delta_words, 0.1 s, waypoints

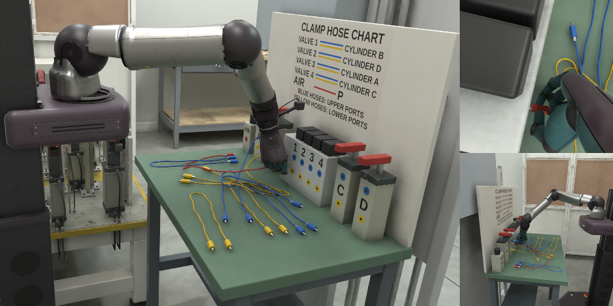R 194 483 1290, 21 77 60, 20 57 -80, 0, tips 14 41 103, 18 64 109, 6 45 63, -10 43 56, -22 42 51. Base. Camera 1393, 2 33 94, 100 -7 0

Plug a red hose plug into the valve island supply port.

R right 11 up 3 away 6 ccw 1 tipright 1t506520485i506473479m500500500r500500500l501499501 B500500500
